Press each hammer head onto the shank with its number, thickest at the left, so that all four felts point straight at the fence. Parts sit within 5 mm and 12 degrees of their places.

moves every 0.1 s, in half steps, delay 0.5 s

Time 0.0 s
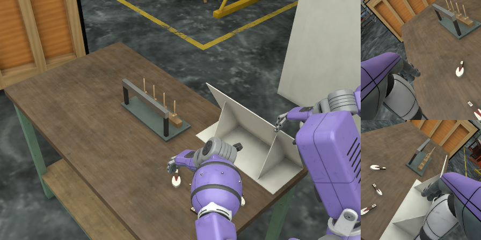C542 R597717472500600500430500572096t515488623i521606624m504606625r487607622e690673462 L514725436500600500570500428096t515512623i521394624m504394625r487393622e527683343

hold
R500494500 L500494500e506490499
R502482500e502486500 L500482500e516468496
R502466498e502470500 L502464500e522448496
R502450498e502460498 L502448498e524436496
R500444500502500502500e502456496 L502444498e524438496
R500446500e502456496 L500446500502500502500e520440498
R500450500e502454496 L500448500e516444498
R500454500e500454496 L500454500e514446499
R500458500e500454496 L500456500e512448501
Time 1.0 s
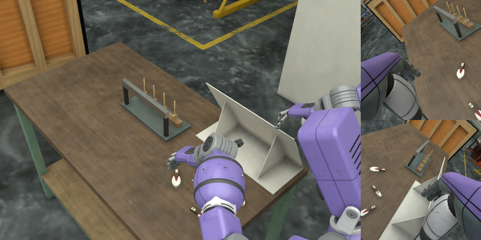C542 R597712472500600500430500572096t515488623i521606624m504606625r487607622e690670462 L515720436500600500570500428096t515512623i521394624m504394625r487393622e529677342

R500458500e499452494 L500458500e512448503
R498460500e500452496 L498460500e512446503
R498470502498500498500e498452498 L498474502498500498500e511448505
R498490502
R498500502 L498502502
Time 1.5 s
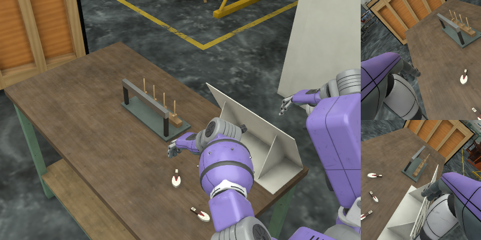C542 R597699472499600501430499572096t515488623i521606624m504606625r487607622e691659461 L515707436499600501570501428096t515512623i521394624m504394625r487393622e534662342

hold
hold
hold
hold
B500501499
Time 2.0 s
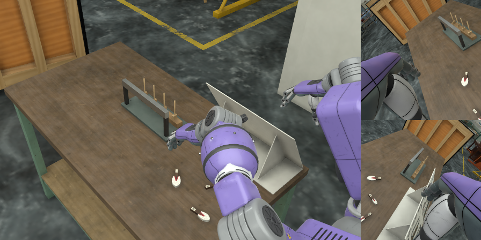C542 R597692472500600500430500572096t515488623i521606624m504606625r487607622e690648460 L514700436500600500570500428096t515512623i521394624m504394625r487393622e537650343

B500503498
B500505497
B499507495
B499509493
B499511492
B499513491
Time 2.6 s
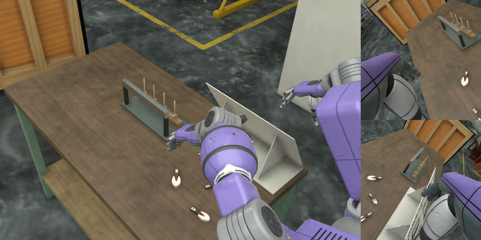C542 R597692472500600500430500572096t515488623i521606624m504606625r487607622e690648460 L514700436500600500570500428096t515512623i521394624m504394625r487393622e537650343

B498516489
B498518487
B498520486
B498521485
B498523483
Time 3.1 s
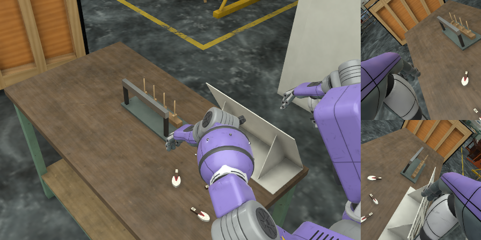C542 R597692470500600500432500573096t515488623i521606624m504606625r487607622e689648456 L513700436500600500568500427096t515512623i521394624m504394625r487393622e533650342

B498525481
B498527481
B498529480
B498530479
B498531477
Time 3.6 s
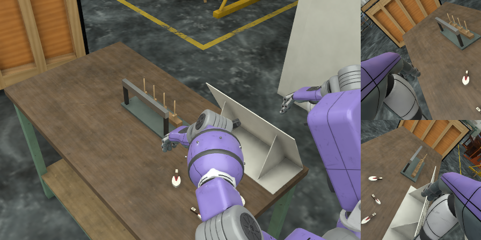C542 R595692464500600500435500576096t515488623i521606624m504606625r487607622e687648446 L510700434500600500565500424096t515512623i521394624m504394625r487393622e526650339

B497533476
B497535475
B497536474
B498537474
B497538473
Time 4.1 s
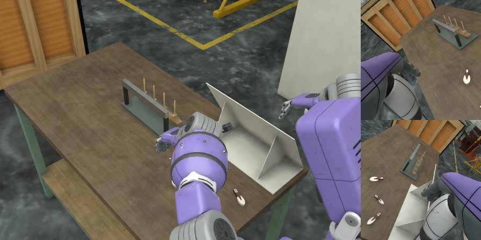C542 R592692457500600500440500580096t515488623i521606624m504606625r487607622e682648432 L505700432500600500560500420096t515512623i521394624m504394625r487393622e514650337

B497540472
B497540471
B497541471
B497542470
B497542470
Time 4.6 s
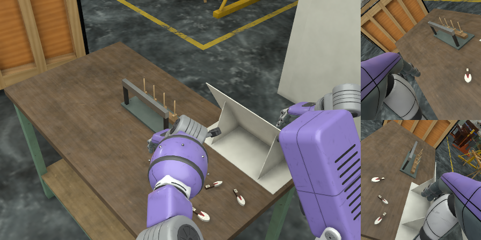C542 R587692447500600500448500585096t515488623i521606624m504606625r487607622e675648415 L499700430500600500552500415096t515512623i521394624m504394625r487393622e500650335

B497542470
B497544468
B497543469
B497544468
B497544469
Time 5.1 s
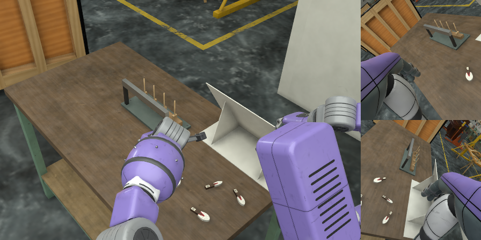C542 R581692436500600500457500590096t515488623i521606624m504606625r487607622e665648395 L491700429500600500543500410096t515512623i521394624m504394625r487393622e482650334

B497543469
B497543470
B497543469
B497542470
B497543469
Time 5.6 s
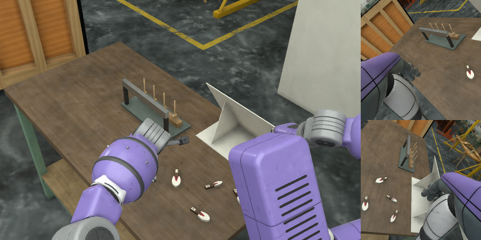C542 R573692426500600500467500594096t515488623i521606624m504606625r487607622e652648375 L483700429500600500533500406096t515512623i521394624m504394625r487393622e463650335

B497542470
B497541470
B497539472
B497539472
B497539473
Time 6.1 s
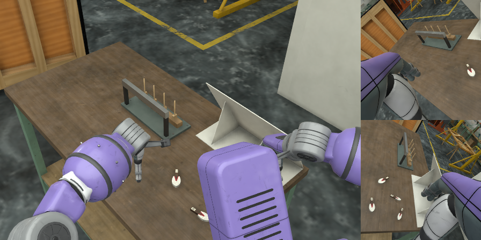C542 R564692417500600500478500597096t515488623i521606624m504606625r487607622e637648358 L474700429500600500522500403096t515512623i521394624m504394625r487393622e445650338

R498500500 B497537474
B497536474
B498534475
B498532477
B498531478
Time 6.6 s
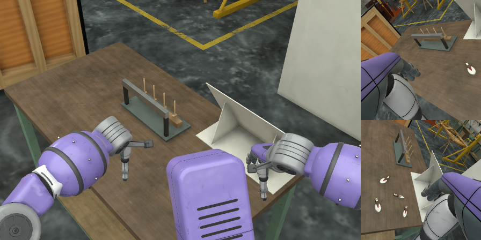C542 R555692409500600500488500599096t515488623i521606624m504606625r487607622e621648342 L467700430500600500512500401096t515512623i521394624m504394625r487393622e428650342

B497530479
B497529479
B498526481
B498525482
B498523484
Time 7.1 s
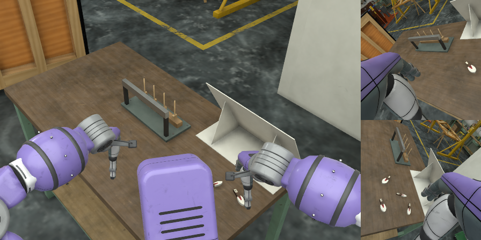C542 R545692402500600500497500600096t515488623i521606624m504606625r487607622e606648331 L460700432500600500503500400096t515512623i521394624m504394625r487393622e414650348

B498521485
B499518487
B499517488
B499515490
B499513491
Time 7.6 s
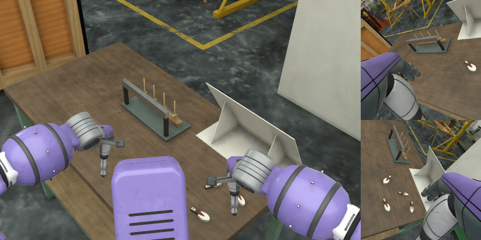C542 R538692398500600500504500600096t515488623i521606624m504606625r487607622e593648322 L455700434500600500496500400096t515512623i521394624m504394625r487393622e403650353

B499510492
B499508493
B499506495
B499504497
hold
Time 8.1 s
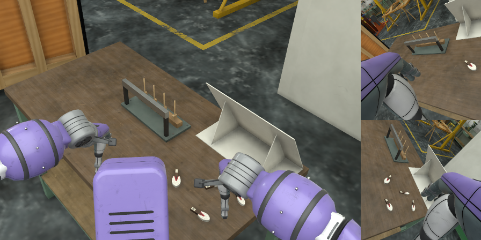C542 R533692396500600500509500600096t515488623i521606624m504606625r487607622e584648317 L452700435500600500491500400096t515512623i521394624m504394625r487393622e396650357

B500501499
B501503498
B502505496
B504507494
B505509492
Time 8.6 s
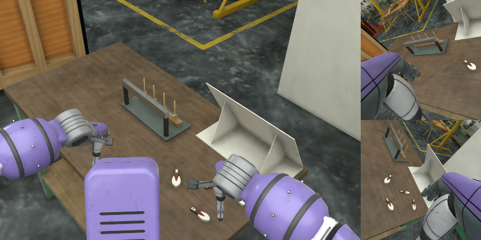C542 R531692395500600500511500599096t515488623i521606624m504606625r487607622e581648315 L451700436500600500489500401096t515512623i521394624m504394625r487393622e393650359

B505512490
B506514489
B507516487
B508518485
B509520483
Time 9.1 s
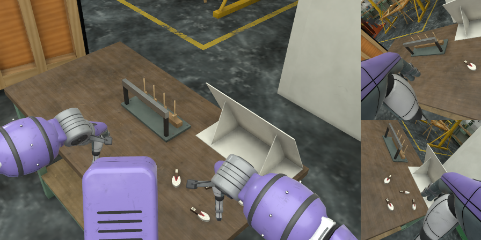C542 R530692395500600500512500599096t515488623i521606624m504606625r487607622e579648315 L450700437500600500488500401096t515512623i521394624m504394625r487393622e392650361

B510521481
B511523479
B512526478
B513528477
B514529476
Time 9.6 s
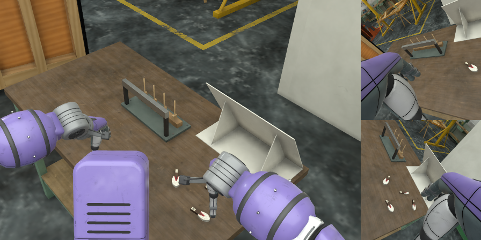C542 R527692397500600500516500599096t515488623i521606624m504606625r487607622e573648315 L449700442500600500484500401096t515512623i521394624m504394625r487393622e387650369

B515531473
B515532472
B515533471
B517535470
B518536469
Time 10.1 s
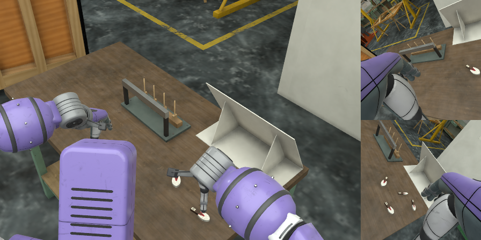C542 R523692400500600500523500597096t515488623i521606624m504606625r487607622e562648315 L448700451500600500477500403096t515512623i521394624m504394625r487393622e381650382

B518537468
B518538467
B519539466
B519540465
B519541465
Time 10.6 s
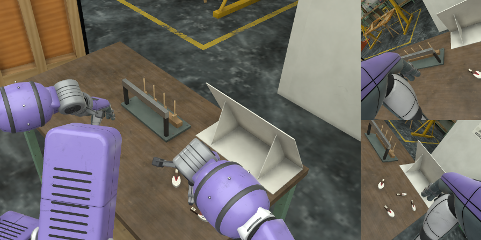C542 R517692405500600500533500595096t515488623i521606624m504606625r487607622e548648317 L448700463500600500467500405096t515512623i521394624m504394625r487393622e374650402

B520542464
B520541464
B521542463
B520542464
B520543464
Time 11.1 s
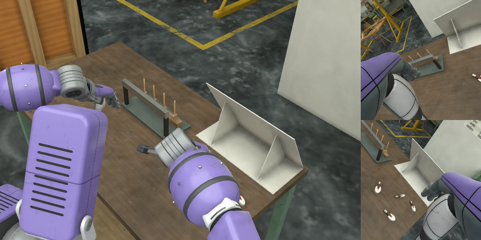C542 R511692412500600500544500590096t515488623i521606624m504606625r487607622e531648321 L449700478500600500456500410096t515512623i521394624m504394625r487393622e369650425

B520543463
B521543463
B521542463
B521543463
B520542464
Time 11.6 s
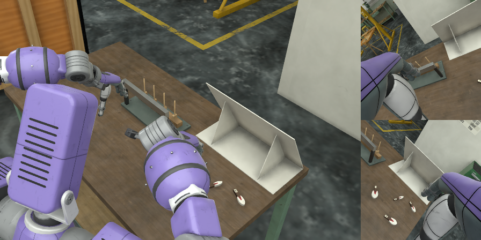C542 R505692421500600500555500584096t515488623i521606624m504606625r487607622e513648327 L452700494500600500445500416096t515512623i521394624m504394625r487393622e366650452

B520542464
B520540465
B519539466
B519539466
B518539466
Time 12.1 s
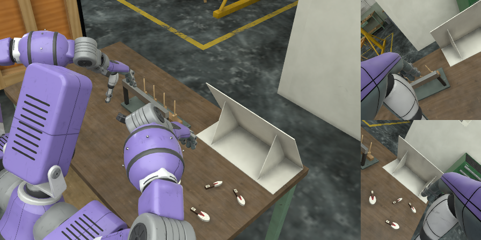C542 R500692430500600500565500576096t515488623i521606624m504606625r487607622e496648336 L457700509500600500435500424096t515512623i521394624m504394625r487393622e366650479

B518538467
B517536469
B517534471
B516533472
B515532472
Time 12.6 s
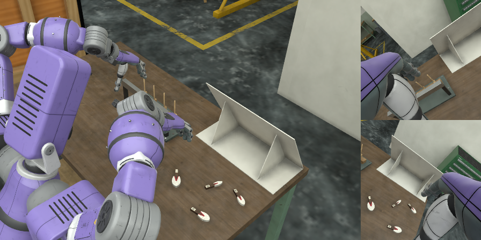C542 R497692439500600500574500567096t515488623i521606624m504606625r487607622e481648347 L464700523500600500426500433096t515512623i521394624m504394625r487393622e370650505

B514530474
B514529475
B513527477
B512526478
B510524480
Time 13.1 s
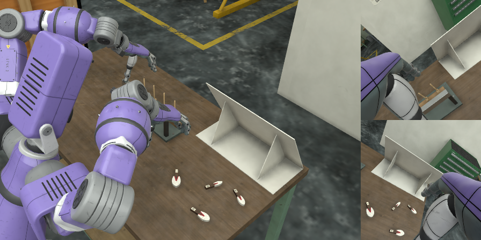C542 R495692448500600500581500558096t515488623i521606624m504606625r487607622e469648358 L471700535500600500419500442096t515512623i521394624m504394625r487393622e376650527

B510522481
B509520483
B508517485
B507515487
B507514488
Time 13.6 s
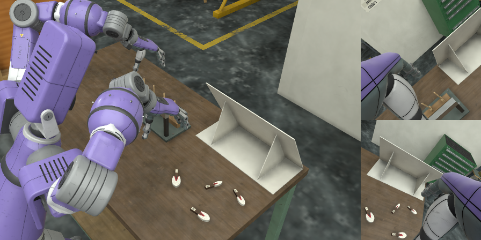C542 R494692455500600500586500551096t515488623i521606624m504606625r487607622e460648367 L478700544500600500414500449096t515512623i521394624m504394625r487393622e382650544

B505512490
B504509492
B503507494
B502505496
hold
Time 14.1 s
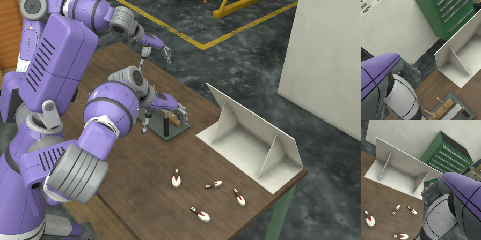C542 R493692459500600500589500546096t515488623i521606624m504606625r487607622e455648374 L483700549500600500411500454096t515512623i521394624m504394625r487393622e387650554

hold
hold
hold
hold
hold
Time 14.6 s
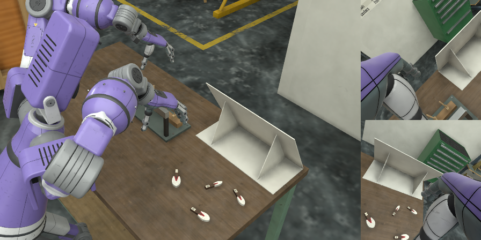C542 R493692461500600500590500544096t515488623i521606624m504606625r487607622e452648377 L485700551500600500410500456096t515512623i521394624m504394625r487393622e390650559

hold
hold
hold
Rr500498500
Ri501500500m501500500r500475500
Ri502500500m502500500r501445484
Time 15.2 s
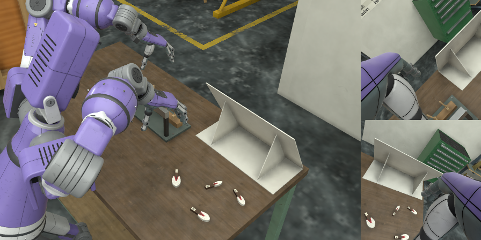C542 R493692461500600500590500544096t515488623i521606624m504606625r487607622e452648377 L485700551500600500410500456096t515512623i521394624m504394625r487393622e389650560

Rr502440459
Ri502500500r503461446
Rr502488463
Rr501498483
Rr500500495
Rr500499497
Lr500503501
Li501500500m501500500r500525500
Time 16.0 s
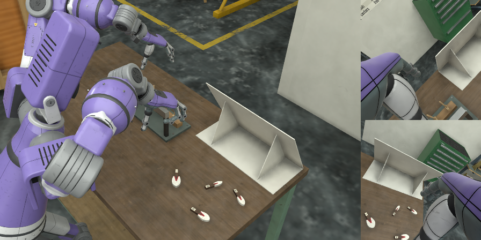C542 R493692461500600500590500544096t515488623i523605624m506606625r489542584e452648377 L485700551500600500410500456096t515512623i521394624m504394625r487393622e389650560

Li502500500m502500500r501555484
Lr502560458
Li502500500r503539446
Lr502512463
Lr501502483
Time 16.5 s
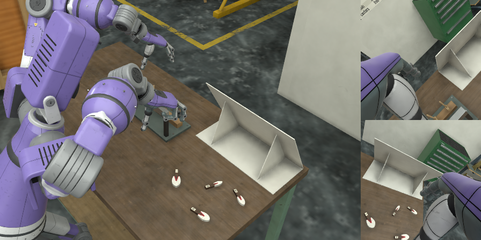C542 R493692461500600500590500544096t515488623i524605624m506606625r490540566e452648377 L485700551500600500410500456096t515512623i521394624m504394625r487394622e389650560

Lr500500495
hold
L498498504
L495494515500496498500
L489488527500492496500
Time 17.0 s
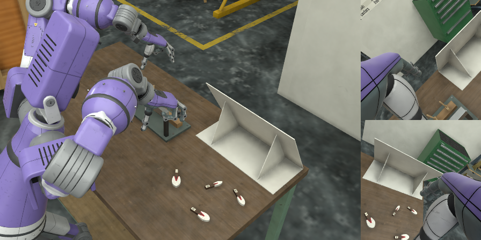C542 R493692461500600500590500544096t515488623i524605624m506606625r490540566e452648377 L485700551500600500410500456096t515512623i524395624m506394625r490459571e389650560

L482484542499488494500e470502505
L473478557499484492500
L466476567499482490500e452504507
L457474580499478490500
L450474587497476488500e441514510
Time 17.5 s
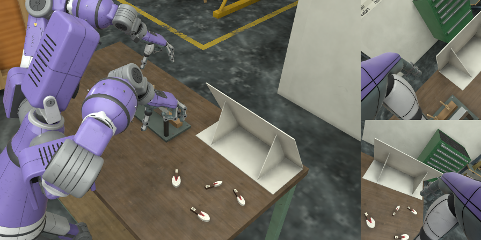C542 R493692461500600500590500544096t515488623i524605624m506606625r490540566e452648377 L485700552500600500410500456096t515512623i524395624m506394625r490459566e389651560

L441476596495472486500e433522510
L431480599493472485500e429528511
L425488600491472485500
L421498598486472483500e427546517
L419514596482472484500
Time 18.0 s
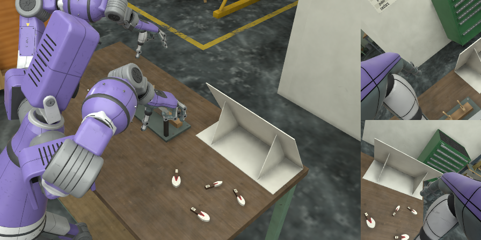C542 R493692461500600500590500544096t515488623i524605624m506606625r490540566e452648377 L478694567508600500418506443096t515512623i524395624m506394625r490459566e378652562

L424526588480474484500e437562516
L431544577479476486500
L440554568477478486500
L453566555475482486500
L470574543475486490500e480582522
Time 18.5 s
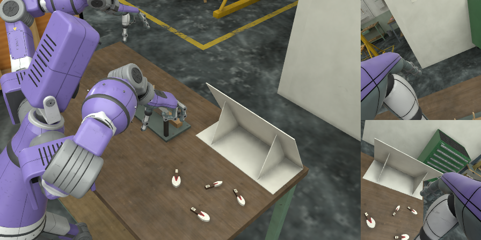C542 R493692461500600500590500544096t515488623i524605624m506606625r490540566e452648377 L460690592523597495436511424096t515512623i524395624m506394625r490459566e360661566

L487580527473488494500e496580522
L501578514474490498500e510578525
L514574501474492502500e525576526
L527562491476496504500
L538560482479498510500e551562527
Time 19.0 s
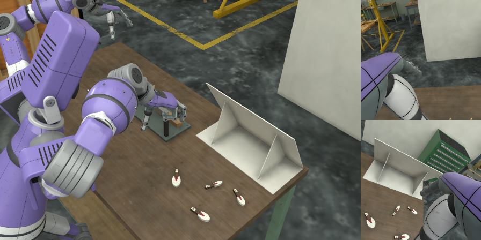C542 R493692461500600500590500544096t515488623i524605624m506606625r490540566e452648377 L444701610538591482453502412096t515512623i524395624m506394625r490459566e347681571

L548542473485500511500e559550527
Re500496500 L555534469489502513500e564534522
L563526462491504515500
L564508458496506516500e582510518
Re498500498 L568486455504506516500e582488514
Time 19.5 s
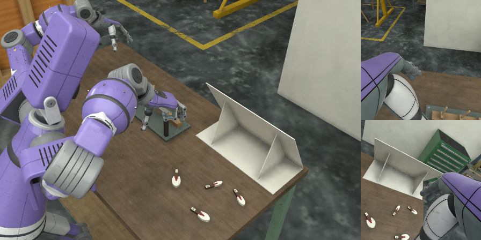C542 R493692461500600500590500544096t515488623i524605624m506606625r490540566e452649377 L446720612542584465460482410096t515512623i524395624m506394625r490459566e350701577

L561492460508506517500e573480509
L560490458510508519500e579478507
L558480458512508517500e574466501
L555484461512510519500e572462497
L549482463514512519500e568456492
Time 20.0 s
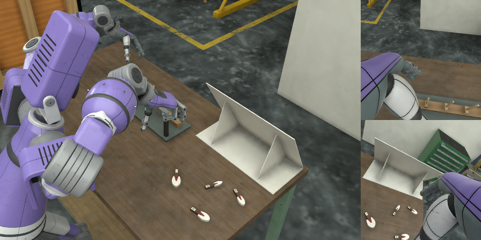C542 R493692461500600500590500544096t515488623i524605624m506606625r490540566e452647377 L459728604531584455461469414096t515512623i524395624m506394625r490459566e368709583

Re500500500 L543482468516512519500e563454488
L538480472518510516500e553452485
Re502506500 L530486477516508517500e547458484
L526478481515508513500e540456482
L519488488513506513500
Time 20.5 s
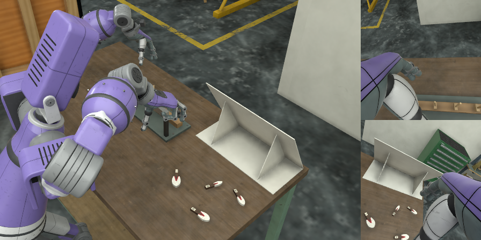C542 R493692461500600500590500544096t515488623i524605624m506606625r490540566e452648377 L474725594515591461460469414096t515512623i524395624m506394625r490459566e386702584

L515480491513504509500e525468486
L512484495511502507500
L508490497507502505500e511476491
Re502506500 L504498498505502506500
hold
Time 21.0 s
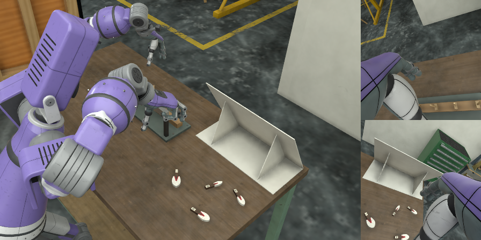C542 R493693461500600500590500544096t515488623i524605624m506606625r490540566e452648377 L482721588497596473457475413096t515512623i524395624m506394625r490459566e400691581

hold
hold
hold
hold
hold
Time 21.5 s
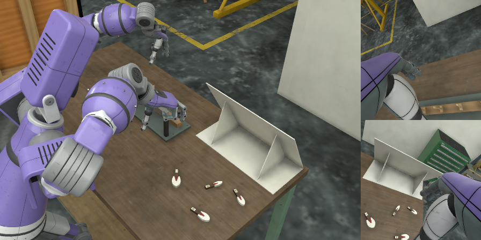C542 R493692462500600500590500544096t515488623i524605624m506606625r490540566e452647377 L485717587491598481456479413096t515512623i524395624m506394625r490459566e405685578

R498502500504502504500
R496502498511506511500
R494504499518512518500e496510484
R494502499527516526500 Le498494498
R490500501533522533500e496520474
R488498501542526542500e495524468
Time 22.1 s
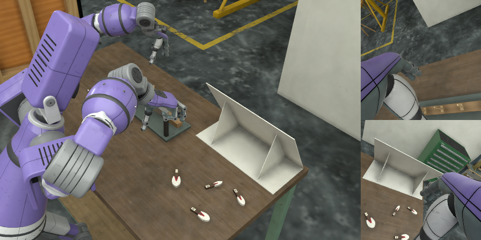C542 R493692461500600500590500544096t515488623i524605624m506606625r490540566e452648377 L484717587490598482456479413096t515512623i524395624m506394625r490459566e405685578

R488492503549530550500e494528462
R491484507556534557500e500540458
R495472507561538567500e502548458
R501462506568542578500e504558455
R512450503570542586500e506564455
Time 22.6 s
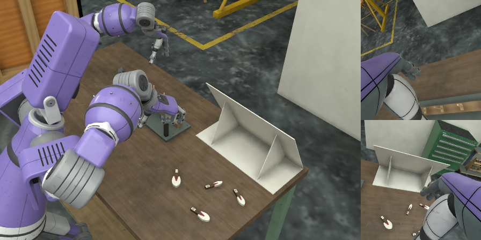C542 R491693462483597519594510534096t515488623i524605624m506606625r490540566e452652372 L484717587490598482456479413096t515512623i524395624m506394625r490459566e405685578

R526440496575544595500e510570457
R543436486578542607500e512578459
R560440476579538617500e515584464
R579452466578532623500e519588472
R597464459577528633500
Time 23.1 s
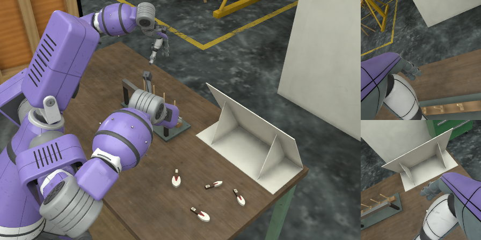C542 R488686466454555570586547519096t515488623i524605624m506606625r490540566e452662362 L484717587490598482456479413096t515512623i524395624m506394625r490459566e405684578

R612490455578520641500e529596487
R617524461574512644500
R620558473571504652500
R612588493567494654500e544592516
R598620519563486657500e547590526
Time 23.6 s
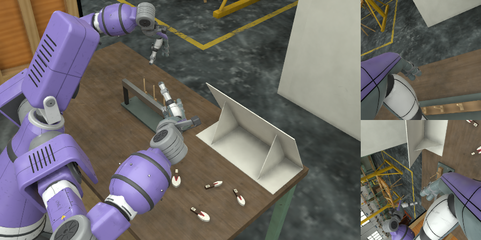C542 R501667462480459589525585545096t515488623i524605624m506606625r490540566e455682353 L484717587490598482456479413096t515512623i524395624m506394625r490459566e405685578

R575642549555480657500
R547666576545476660500e550572543
R517676593534478666500
R488674586513484653500
R471650557490492628500e529508529
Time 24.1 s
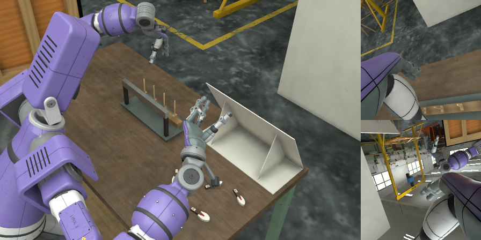C542 R533675453567446551450517585096t515488623i524605624m506606625r490540566e464706352 L484717587490598482456479413096t515512623i524395624m506394625r490459566e405685578

R468620519475500597500
R471594487467508575500e508480503
R476580464464512562500
R483562451465516550500
R485552445466518539500e497480492
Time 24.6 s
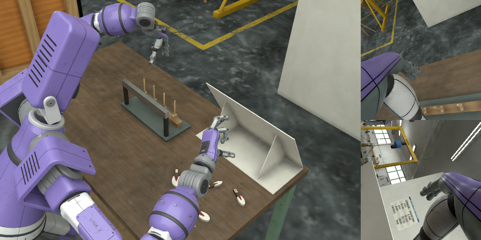C542 R543720471570542558485429569096t515488623i524605624m506606625r490540566e476723363 L484717587490598482456479413096t515512623i524395624m506394625r490459566e405685578

R486540441467520533500
R486532441469520529500
R487526445472518525500
R489520451476518522500
R490514459480516518500
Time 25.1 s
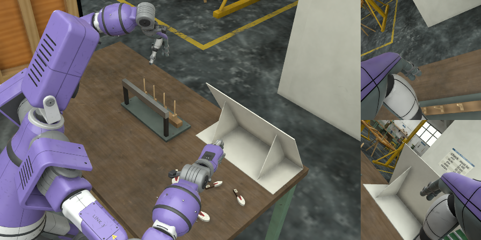C542 R535746468528589537533455583096t515488623i524605624m506606625r490540566e478720365 L484717587490598482456479413096t515512623i524395624m506394625r490459566e405684578

R493510467485512513500e498488496
R494506474489508509500
R496502484493506507500
R497502492
hold
